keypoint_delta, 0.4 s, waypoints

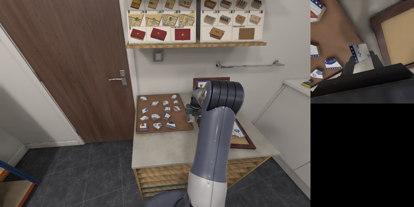R 258 599 554, 0 100 0, 98 0 -18, 47. Base. Camera 1492, 0 63 77, 100 0 0

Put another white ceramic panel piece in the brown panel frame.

R551489505522500520481499478 B500500500
